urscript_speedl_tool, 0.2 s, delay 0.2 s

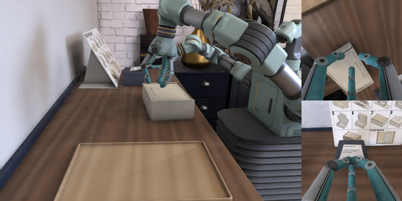R 1 262 1310, -90 43 -2, 20 45 87, 1, tips 0 -8 148, 7 4 148, -8 6 148. L 24 228 836, -16 99 -3, -97 -17 -15, 41, tips 0 29 147, 25 -14 147, -24 -14 147. Base. Camera 370, 0 34 94, 100 -1 0

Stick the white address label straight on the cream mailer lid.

speedl(in_tool([0.103, -0.057, -0.041, 0.00, 0.00, 0.00]), a=5) # right
rq_move(255) # right
set_thumb([0.000, 0.007, -0.002]) # right
set_index([-0.007, -0.003, -0.001]) # right
set_middle([0.005, -0.003, -0.001]) # right
speedl(in_tool([0.000, 0.000, 0.000, 0.00, 0.00, 0.00]), a=5) # left
rq_move(181) # left
set_thumb([0.000, 0.000, 0.000]) # left
set_index([0.000, 0.000, 0.000]) # left
set_middle([0.000, 0.000, 0.000]) # left
set_base([0.000, 0.000, 0.00])
